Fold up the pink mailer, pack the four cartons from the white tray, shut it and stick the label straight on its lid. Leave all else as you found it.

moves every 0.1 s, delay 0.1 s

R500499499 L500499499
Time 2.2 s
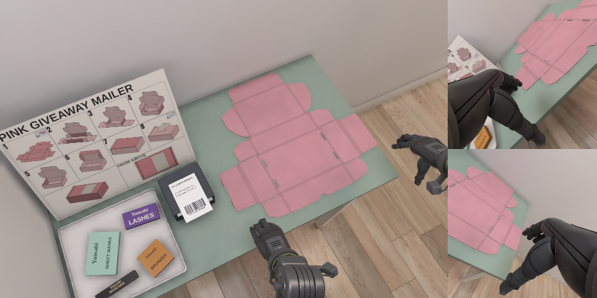C566 R611691329500600500469500595081t513490603i518589604m503589605r489590602l476588586e680666267 L530704283500600500531500405081t513510603i518411604m503410605r489410602l476412586e530685190

B502497501
B507489504
R501500500 B514478508
L503500502 B521467512
B527458515
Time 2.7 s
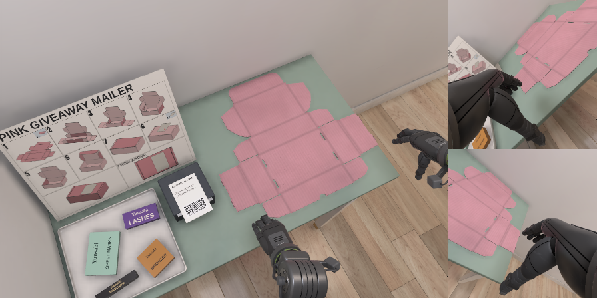C566 R611690332500600500468500595081t513490603i518589604m503589605r489590602l476588586e682666272 L531704285500600500532500405081t513510603i518411604m503410605r489410602l476412586e534685193

B531452518
B534448519
B535447520
B534448520
B531451518
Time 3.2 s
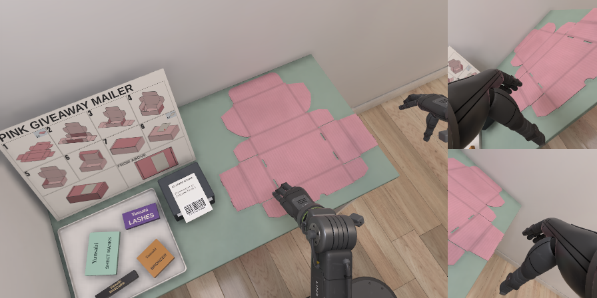C566 R622691360500600500461500592081t513490603i518589604m503589605r489590602l476588586e695666300 L546704307500600500539500408081t513510603i518411604m503410605r489410602l476412586e552685212

B527457516
B523465513
B517475509
B509486505
hold
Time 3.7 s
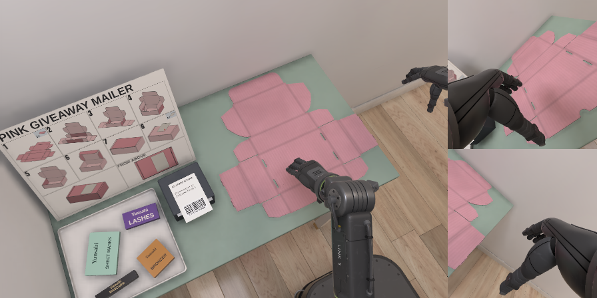C566 R629691379500600499457500590081t513490603i518589604m503589605r489590602l476588586e704666324 L555704322500600499543500410081t513510603i518411604m503410605r489410602l476412586e567685228

hold
hold
hold
hold
hold
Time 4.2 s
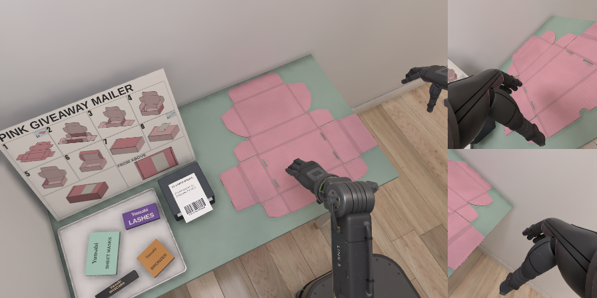C566 R628691378500600500457500590081t513490603i518589604m503589605r489590602l476588586e705666326 L554704321500600500543500410081t513510603i518411604m503410605r489410602l476412586e567685229

hold
hold
Le495499500
R500499499 L500499500e478494499
Re503496508 Le457488498
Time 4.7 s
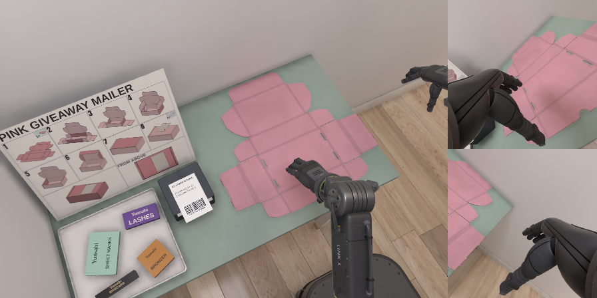C566 R628691378500600500457500590081t513490603i518589604m503589605r489590602l476588586e705666326 L554704321500600500543500410081t513510603i518411604m503410605r489410602l476412586e567685229

Re507493513 L500499500e441482499
R500498499e509491518 Le434477503
Re509491519 L500498498e436475507
Re509491521 Le441474511
Re509491521 Le448475513
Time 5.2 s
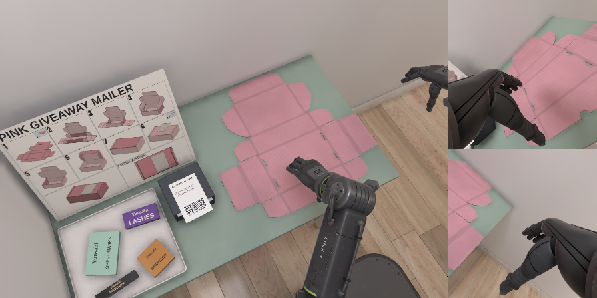C566 R628691378500600500457500590081t513490603i518589604m503589605r489590602l476588586e708663331 L554704322499600500543500410081t513510603i518411604m503410605r489410602l476412586e544677230

Re508491520 L500499498e456476514
Re507491518 Le463478514
Re505493516 Le470481513
R501499499e504495514 L499499498e476485512
Re503496512 L500499499e482488511
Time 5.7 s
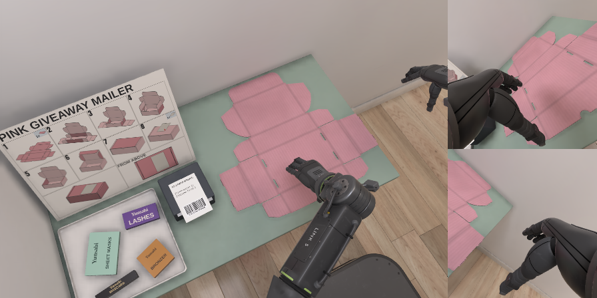C566 R628691378500600500457500590081t513490603i518589604m503590605r489590602l476588586e711659339 L554704322499600500543500410081t513510603i518411604m503410605r489410602l476412586e525668235

Re502497509 Le486491509
R500500499e501498507 L500499499e490493507
Re500499505 Le493496505
L500500499
hold
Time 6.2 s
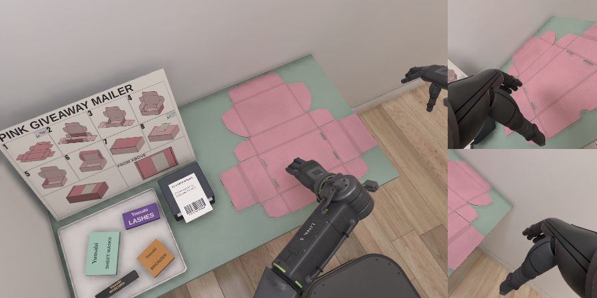C566 R628691378500600500457500590081t513490603i518589604m503590605r489590602l476588586e712658343 L554704322500600500543500410081t513510603i518411604m503410605r489410602l476412586e519664239

hold
L501500499
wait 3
Lt500503499i500496498m500498499
Lt500510495i500489494m500492496r500495498l500498499
Lt499516491i500484490m500488493r500488493l499492495
Lt499516488i500482487m500483488r500486491l499489491
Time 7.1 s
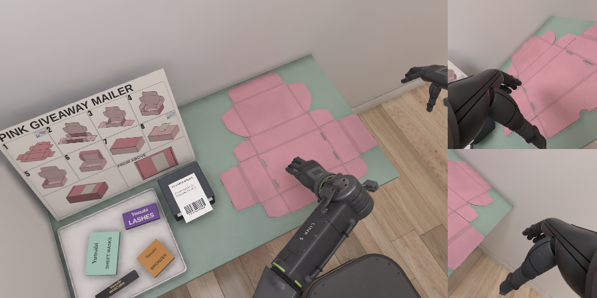C566 R628691378500600500457500590081t513490603i518589604m503590605r489590602l476588586e712658343 L554704322500600500543500410081t513517600i518406602m503405603r489407601l476411585e519664239

Lt498511491r500486489l498485486
Lt499506494i500496495m500492493
Li500497497r500494495
Li500498498
Lt502500499l500499498
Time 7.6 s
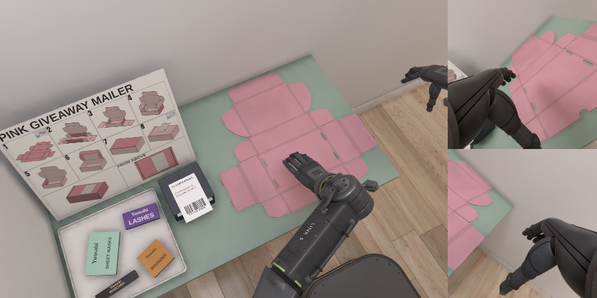C566 R628691378500600500457500590081t513490603i518589604m503590605r489590602l476588586e712658343 L554704322500600500543500410081t511531589i518391591m503390591r489390588l474396571e519664239

Rt500497499i500504498m500502499
Rt500490495i500512494m500508496r500505498l500502499
Rt498484491i500517490m500512493r500509495l499508495
Rt498484488i500517488m500517488r500516489l499511491
Rt500489490i500513490r500516488l498515486
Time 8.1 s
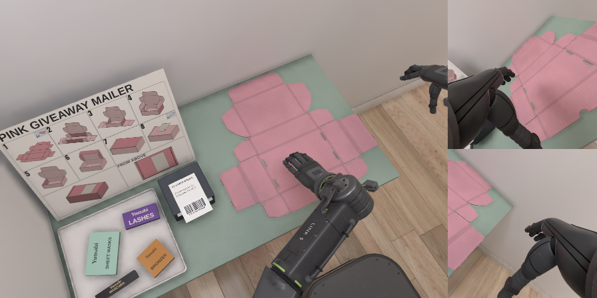C566 R628691378500600500457500590081t512477597i518601599m503599600r489597599l476592583e712658343 L554704322500600500543500410081t513531589i518390590m503390591r489389588l475396572e519664239

Ri500508492m500508493
Rt502498497i500503496
Rt501499499l499503496
R498501500501500500500t500502503i500494505m500497503r500496503l501496504 L497500501501501500500t500497504i500503503m500503503r500503503l501504504
R487508502504500502500t500508508i500489509m500491508r500490508l502491509e492499504 L485504508504505501500t500491508i500509507m500508507r500509507l502509509
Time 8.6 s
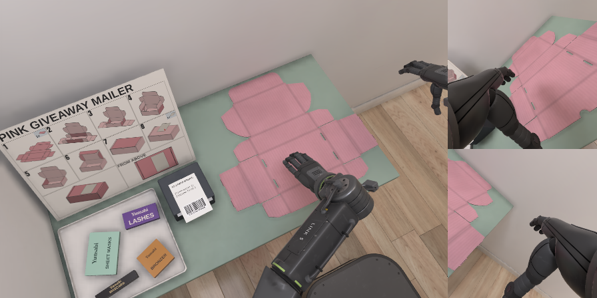C566 R628691378500600500457500590081t513469589i518610590m503610591r489610588l474604571e712658343 L554704322500600500543500410081t513531589i518390590m503390591r489389588l475397572e519664239

R475515504507500504500t500511509i500488509m500488509r500488509l502489510e483496508 L472508516508510501500t500489509i500512509m500512509r500512509l501512510
R467520507509500505500t500510507i500486509m500487509r500488508l501489509e478501508 L463510520510513501500t500491507i500513509m500512509r500513509l500511508
R464522508510500505500i500486507m500487507r500487507l500490507e474508506 L461510522512514501500i500512508m500512508r500512507l500510507
R465523508510500505500t500504502i500486505m500487504r500488504l500489506 L460510522512513501500t500496502i500513506m500513505r500513505l500510505
R466523507511500505500t500505502i500488502m500488502r500489502l500491504 L460510522512513502500t500495502i500514504m500514502r500512502l500510505
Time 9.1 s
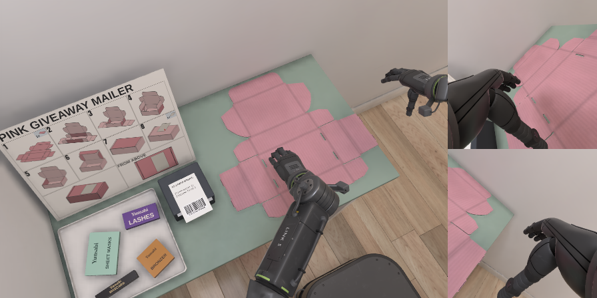C566 R616698381495599511457488590081t513482599i518590604m503592604r489592601l477586587e705659346 L541708330500599512528511405081t513519599i518407602m503407604r489407601l477416588e517662234

R467523507511500505500t500507504i500492501m500490501r500490501l500491504 L460510522512514502500t500493504i500511502m500512501r500510501
R466524507511499505500t500508504i500490501m500488501r500487500l500492502 L460509523512514502500t500492503i500509500m500512500r500512500l500508502
R466524507511499505500t500511503i500487500m500488500r500487500l500488501 L461510524512514502500t500489503i500510500m500512500r500513500l500511501
R467523507510500505500t500511502i500488500m500488500r500488500l500487500 L463511523512513501500t500487502i500512500m500512500r500512500l500512500e498491517
R472520506509500505500t500509501i500490500m500488500r500488500l500489500 L468509519511511501500t500488501i500513500m500512500r500512500l500510500e498489519
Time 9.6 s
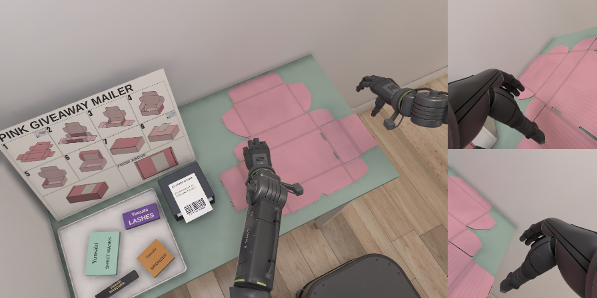C566 R600709385488596526458472586065t513494604i517571605m503573605r489572602l477568592e693667345 L524713341502596528507527404066t513506605i518426605m503427605r489427602l477432592e517660233

R476518505508500505500t500510500i500488500m500488500r500488500l500488500 L471506516510509502500t499490500i500512500m500512500r500512500l500510500e499491520
R480517504507500504500t500510500i500488500m500488500r500488500l500488500 L473506514508507502500t500490500i500512500m500512500r500512500l500512500
R483523503508500504500t500510500i500487500m500487500r500488500l500495500 L475513514509509503500t500490500i500512500m500512500r500512500l500505500
R485531503509500504500t500510500i500494500m500492500r500493500l500496500 L479525513510511502500t500490500i500511500r500510500l500505500
R491538502508500504500t500510500i500494500m500494500r500495500 L487538507509510501500t500489500i500506500m500506500r500505500
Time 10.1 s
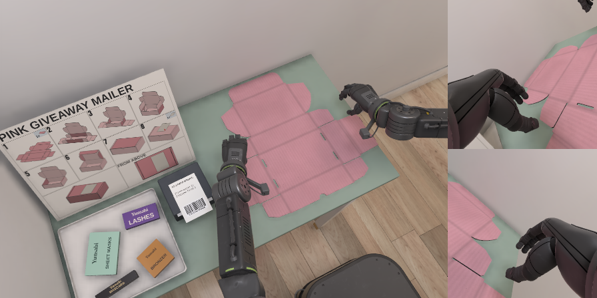C566 R590718388482591537460459582031t513510605i518553606m503553606r489553602l477553592e682674342 L512718349506592540492540409030t513489605i518446606m503446606r489446602l476446592e518661240

R497541500505500503500t500513500r500497500 L495545501507506501500t500487500i500504500r500503500
R501536499t500514500 L500539498504503501500t500486500m500502500
R502527499t500506499i500497499m500498499 L502528498t500491498i500505499m500503499
R502516499t501515495i500492497m500495498 L502515499t500497500i500500499m500501500
Rt500504500i500501500m500499500 Lt500498500i500499500
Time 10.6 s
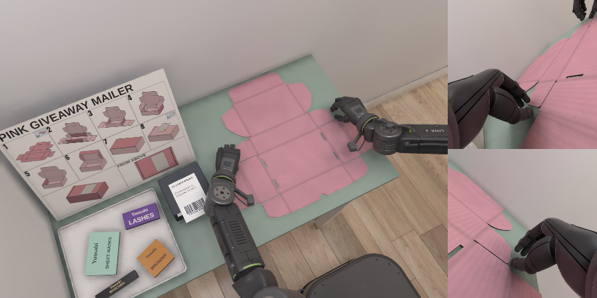C566 R588733389480589542461454580009t513526604i518547605m503549605r489550602l476551592e677683336 L509733350509588546484547413007t513472604i518453605m503452605r489450602l476449592e529680247

Rt501509498i500498499m500499499
Rt501514495i499494498m500497499 Lt500501501
Rt499497501i500503501m500502501
Rm500503501 Lt500503501
Lt500504501
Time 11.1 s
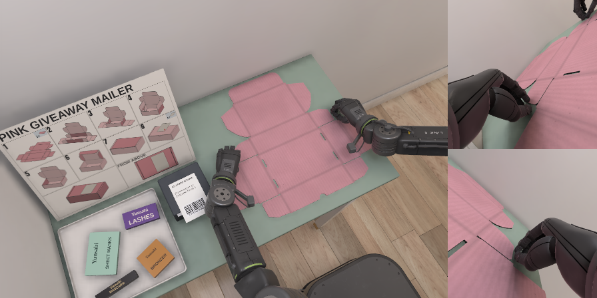C566 R588734389480589542461454580000t512535603i517546605m503547605r489550602l476551592e677683335 L509734350508588546485547413003t513467604i518451605m503451605r489450602l476449592e530681247

Lt499505501
R502499500t500496501 Lt499506501
Rt500495501
Rt500495502 Lt499507502
Rt500495502
Lt500507502
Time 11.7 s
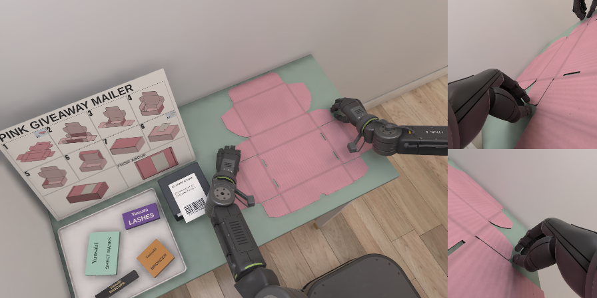C566 R588734389480589542462454580005t513532604i518549605m503549605r489550602l476551592e677683335 L509734350508588546485547413004t512468604i518451605m503451605r489450602l476449592e530681248

hold
R500500498t499494501 L502501499t500508502
R499500495 L506501498
R502501491 L511501497t500509502
R510501490t500494501 L516502500e498499496
R521501491 L520502504t502510502
R530501492 L525502508t503510502
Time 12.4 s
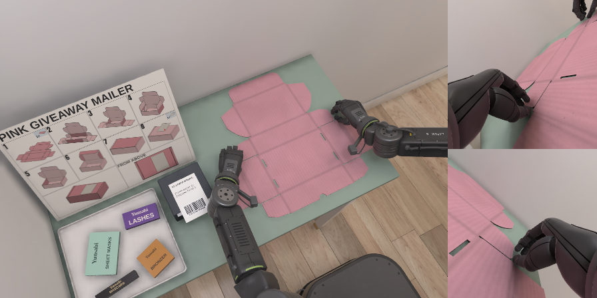C566 R589734386480589542461453580005t513531604i518549605m503549605r489550602l476551592e679684335 L511734349508588546485547413004t510468604i518451605m503451605r489450602l476449592e529681246

R536502492t499494501e535498501 L529502510t504510502
R541502491e539496500 L534502512t505510502
R545502489e542495498 L537502513t506509502
R547502488500500500500e545495495 L541502514t507509502
R548502487t498494501e545494493 L542502514
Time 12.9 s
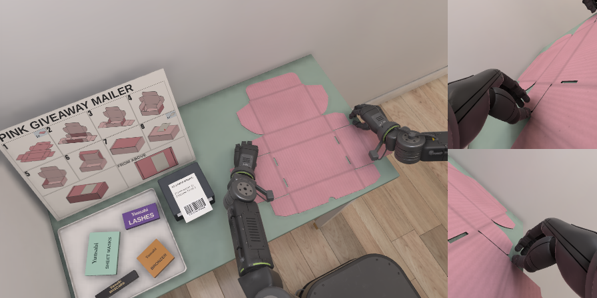C566 R604734382479588542462453580007t514530604i518549605m503549605r489550602l476551592e694683335 L523734354508588546485547413006t509470604i518451605m503451605r489450602l476449592e529680246

R548501487t497494502e543492492 L543502513t507508502
R546500487e541490492 L542502513t507508502
R542499488t500501500e537489491 L540502511
R538500489t501504499e532489491 L536502510
R532500491t501505499 L531502507t504508502
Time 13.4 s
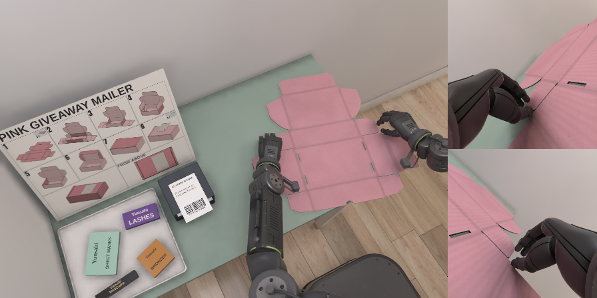C566 R624734377479588542462453580012t511525606i518549605m503549605r489550602l476551592e713680331 L540734360508588546485547413007t514470604i518451605m503451605r489450602l476449592e527674253

R525501493t501503499 L524503505
R515500496 L515503502t503508502
Lt502508502
hold
hold
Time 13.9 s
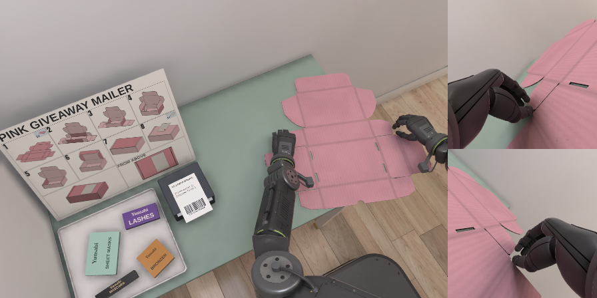C566 R634734374479588542462453580007t513530604i518549605m503549605r489550602l476551592e721676329 L548734362508588546485547413006t514470604i518451605m503451605r489450602l476449592e527668260

Lt502509502
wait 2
R499501499
Lt502509502
hold
Lt501509502
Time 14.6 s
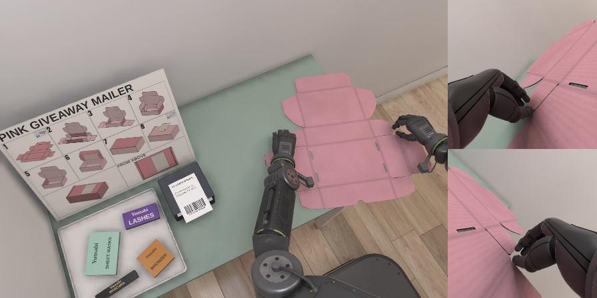C566 R634734374479588542462453580007t513530604i518549605m503549605r489550602l476551592e721677329 L548734362508588546484547413006t513470604i518451605m503451605r489450602l476449592e527668260

hold
hold
R502486502 L501493501
R504474505501499500500 L503485501
R511474510502493497500 L517483492502500499500
R517483513503486495500 L533487480503499499500t499497499
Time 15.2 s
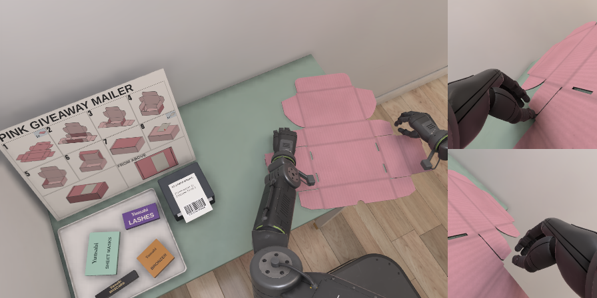C566 R634729375479588542461453579007t513530604i518549605m503549605r489550602l476551592e723675329 L549731363508588546484547413014t514478606i518451605m503451605r489450602l476449592e526666261

R522491516504481493500 L546493472503498499500t499493499
R524493517504479492500 L551497470503498500500t499493498
R524494518504479492500 L551498470503498500500
R523494519505479492500 L551497470503499499500
R523495518505479492500 L551496471504499499500
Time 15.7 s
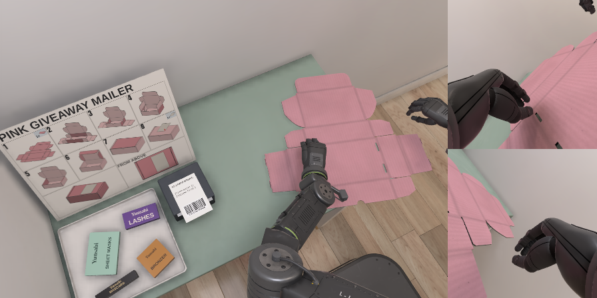C566 R644725383477588541435455561007t513530604i518549605m503549605r489550602l476551592e732664329 L569728352507586551487551415007t513471604i518451605m503451605r489450602l476449592e524660261

R524494517504479492500 L552496471504499499500
R523494518504479492500 L552495472504499499500
R521495519504479492500 L551497473504499499500
R517498521504479492500 L543507476504499499500
R512502523504480492500 L533519481503499499500
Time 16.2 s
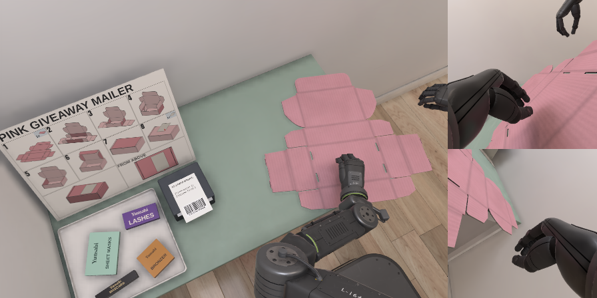C566 R653723391475588539414461533007t513530604i518549605m503549605r489550602l476551592e736656328 L591727340507582556489557418007t513471604i518451605m503451605r489451602l476449592e527666263

R505507524504480492500e482511512 L519525488502499499500
R500512525505480492500e475517515 L508523493
R496514524505479492500 L502515497
R495514522504480492500
R495509515503487494500 L499505500t500506503
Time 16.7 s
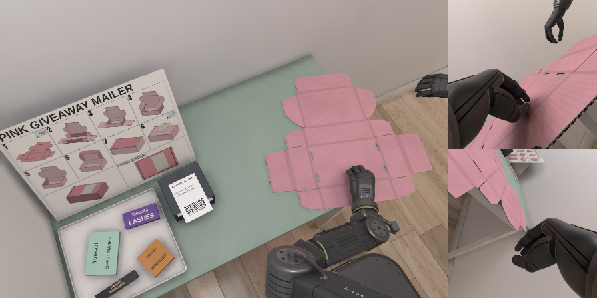C566 R655728402473589537404471501007t513530604i518549605m503549605r489550602l476551592e728660334 L598734336507581558491559420000t513464602i518451605m503451605r489451602l476449592e533676263

R498504507501494497500 Lt500509504
Lt499512504
R500499499 Lt499514504
Lt499516504
Lt499518504
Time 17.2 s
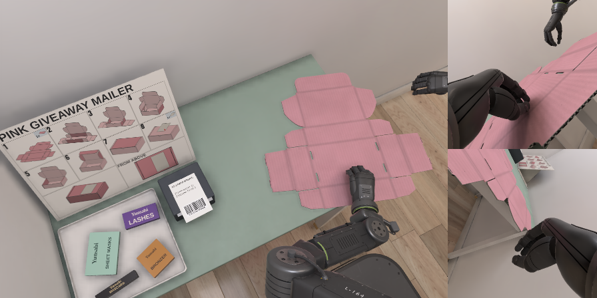C566 R654729405473589536404474493007t513530604i518549605m503549605r489550602l476551592e722662337 L598735336507581558491559420000t513462602i518451605m503451605r489451602l476449592e533676263

Lt499520505
Lt499521505
R499499500 Lt499522505
Lt499524504
Lt499525504
Lt499526504
Lt499527503
L499505499t499529503
Rt503501500i500504501 Lt499530503
Rt522511497i502523502m500510504r500505501l500501500 Lt499530504
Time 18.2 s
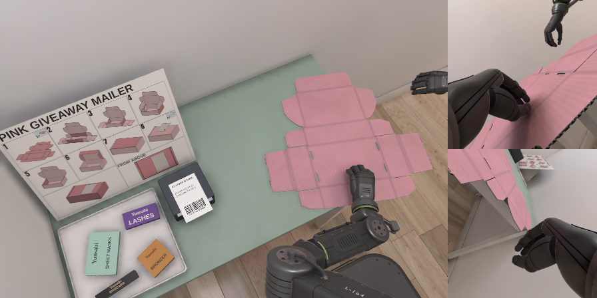C566 R654730406473589536404474493007t513530604i518549605m503549605r489550602l476551592e722663337 L598734336507581559491559420001t513465602i518451605m503451605r489451602l476449592e533676264

Rt537525487i503548494m499535505r498521503l497510501 Lt499531504
Rt536537474i504556482m500566490r497548497l492526498 Lt499532503
Rt517542465i503544477m501564478r496559484l488541487
Rt498535469r498545480l491538481 Lt500533503
Rt492520483r499520486l498524483
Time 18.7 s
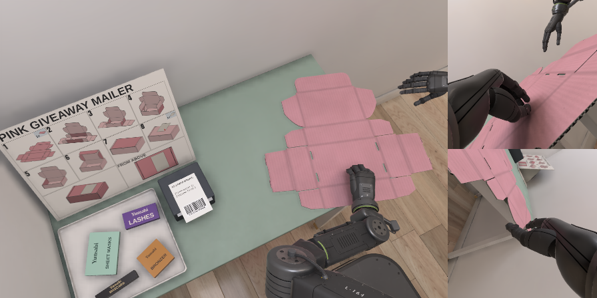C566 R654730406473589536404474493032t557566580i522609592m503612600r486597600l468578590e722662337 L598734336507581559491559420002t513466602i518451605m503451605r489451602l476449592e533676264

Rt496508492i500505495m500506494r500506494l501510491 Lt500533503
Rt495503499m500503497r500504496l502504496 Lt499534503
R499511498r500505495l501502498
R497531498m500501499
R496549498r500502497 Lt500535503
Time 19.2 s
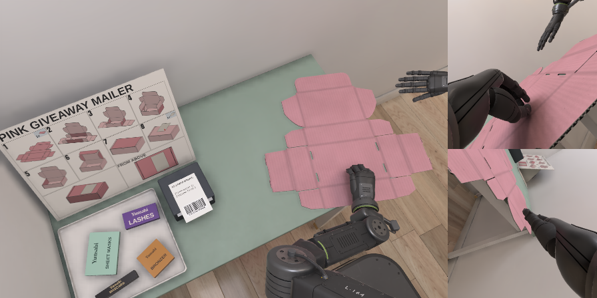C566 R654730406473589536404474493025t548587563i522620582m504629586r485621583l466603572e721663337 L598734337507580559491559420003t513467603i518451605m503451605r489451602l476449592e533676264

R495557498m500501498
R495555499
R496549499501500499500r500501499 Lt500535502
R497544500m500501498r500502498
R497532498m500501499r500501498
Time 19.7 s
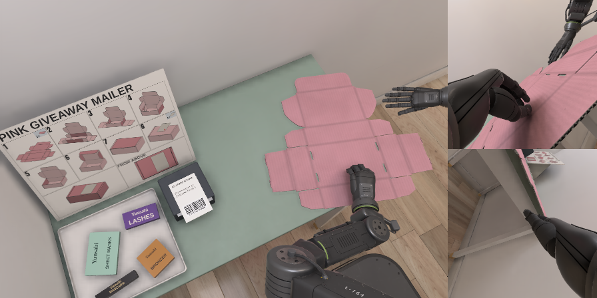C566 R652753406473589536404474492025t547587563i522620582m504628587r485621583l467603572e705678336 L598734336507580559491559420003t513467603i518451605m503451605r489451602l476449592e533676264

R497517498r500502498
Rr500500499
Rm500502497
R500499499500500500500r500499501 Lt499535502
hold
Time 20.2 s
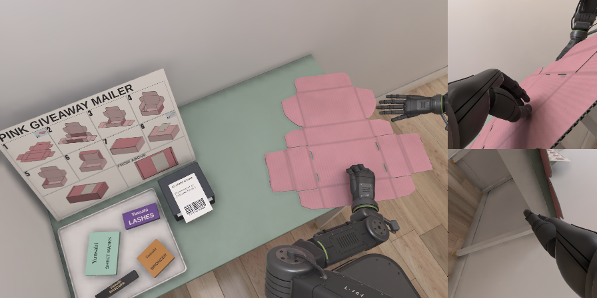C566 R652761405473589537404474492025t546587563i522620582m504629586r485622581l467603572e692682336 L598734336507580559491559420003t513467603i518451605m503451605r489451602l476449592e533676264

Rm500501498
Rm500501499
R488499497
R469499495
R453500493m500502497 Lt499535502
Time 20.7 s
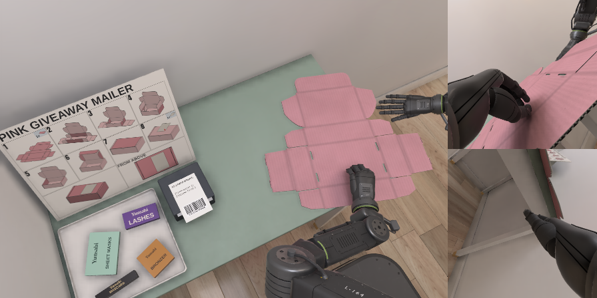C566 R651761405473589536404474492025t546587563i522620582m504628587r485622582l467603572e691683336 L598734337507580559491559420003t513467603i518451605m503451605r489451602l476449592e533676264

R446499492
R448493492 Lt499536502
R453484492m500501498
R464470494m500501499
R478458496m500502497
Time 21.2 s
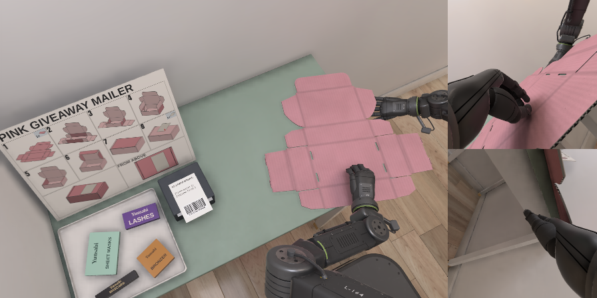C566 R629760403474589536404475492024t546587563i522620582m504628587r485622582l467603572e688683336 L598734337507580559491559420003t514467603i518451605m503451605r489451602l476449592e533676264

R486452496
R485452494 L499507497499500501500t499535503
R476457489498500498500 L499507498
R466464483496502494500m500502497 Lt500533502
R469474479493504494500i500501499
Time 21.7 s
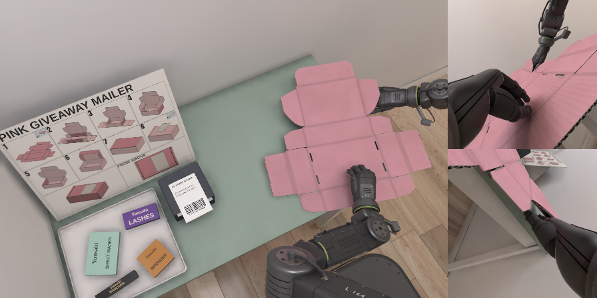C566 R620741400474589537403475493024t546587563i522620582m504627588r485621582l467603572e699670342 L598733336507580559491559420004t512468604i518451605m503451605r489451602l476449592e533675263

R482482476491507496500i501501499
R495488474489510499500i501501499m500502497 Lt503534502
R502491472488511500500
R504496467487509500500t502500499i500501499 Lt504533503
R504500462483505501500t503500499
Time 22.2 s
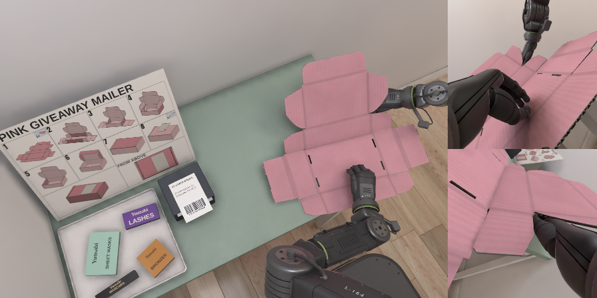C566 R614733390481595526403478507023t543588563i523621581m504627589r485621582l467603572e697652350 L598733336506581559491559420005t511468602i518451605m503451605r489451602l476449592e533675263

R504506458481501502500 Lt505532503
R503511458481500502500t506498498
R503514463488499503500t504499499 Lt505531504
R502516470497499505500t507498499 Lt505529504
R502518479505500506500 Lt505528503
